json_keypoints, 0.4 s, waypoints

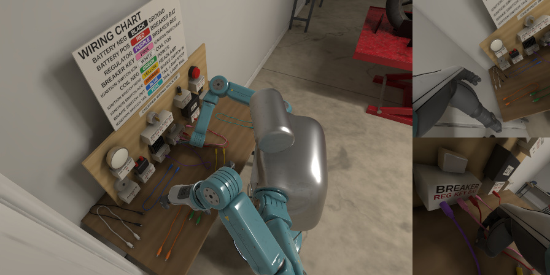R 515 -195 824, 21 2 -98, 11 -99 0, 0, tips 17 41 107, 19 51 108, 7 45 63. L 329 341 1283, 0 0 -100, -100 0 0, 96, tips 15 12 123, 21 -106 124, 4 -106 125. Base. Camera 171 576 1927, 20 -59 -78, -97 -25 -6
{"right": {"points": [489.7, -197.7, 941.7, 513.6, -185.0, 824.4, 515.8, -204.8, 824.4], "thumb": [17.1, 41.4, 107.2], "index": [19.2, 51.0, 108.2], "middle": [6.8, 44.9, 62.5]}, "left": {"points": [328.8, 341.4, 1402.8, 270.8, 341.3, 1282.8, 386.8, 341.4, 1282.8], "thumb": [15.1, 12.0, 123.1], "index": [21.2, -105.6, 124.2], "middle": [4.1, -106.2, 125.3]}, "base": [0.0, 0.0, 0.000]}

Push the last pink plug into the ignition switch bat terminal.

{"right": {"points": [480.2, -203.4, 948.1, 498.8, -190.4, 829.8, 501.2, -210.6, 829.7], "thumb": [19.0, 49.4, 102.7], "index": [20.9, 43.5, 103.3], "middle": [6.8, 44.9, 62.4]}}
